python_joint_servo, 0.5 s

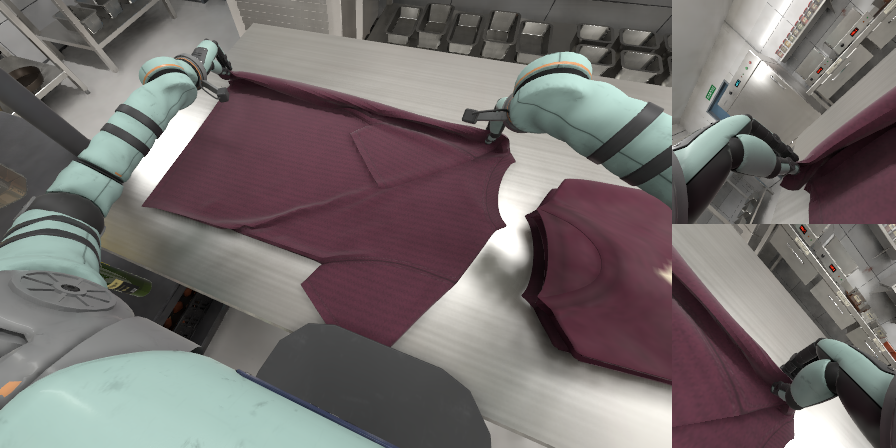R joints 78 39 -62 88 68 -90 92, 628 -77 26, 0 0 -100, 100 1 0, 0, tips 13 37 102, 17 49 105, 5 48 105. L joints 26 61 -3 83 34 -35 45, 643 534 55, 55 14 -82, -80 -20 -57, 0, tips 12 -33 106, 18 -43 106, 3 -39 106. Torso joints 179. Base. Head 22 52. Camera 167 30 454, 39 23 -89, 37 -93 -8
right.servo_j([1.365, 0.675, -1.074, 1.537, 1.184, -1.572, 1.612])
right.gripper.move(0.000)
right.move_thumb(0.013, 0.037, 0.102)
right.move_index(0.017, 0.049, 0.105)
right.move_middle(0.005, 0.048, 0.105)
left.servo_j([0.451, 1.064, -0.058, 1.454, 0.601, -0.608, 0.793])
left.gripper.move(0.000)
left.move_thumb(0.012, -0.033, 0.106)
left.move_index(0.018, -0.043, 0.106)
left.move_middle(0.003, -0.039, 0.106)
torso.move(0.179)
base.move(0.000, 0.000, 0.000)
head.move(0.384, 0.909)

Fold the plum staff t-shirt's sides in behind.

right.servo_j([1.365, 0.675, -1.075, 1.535, 1.184, -1.572, 1.611])
right.move_thumb(0.017, 0.063, 0.086)
right.move_index(0.017, 0.027, 0.094)
right.move_middle(0.004, 0.037, 0.099)
left.servo_j([0.284, 1.084, 0.007, 1.557, 0.579, -0.513, 0.784])
left.move_thumb(0.018, -0.072, 0.083)
left.move_index(0.015, -0.017, 0.091)
left.move_middle(0.005, -0.026, 0.097)
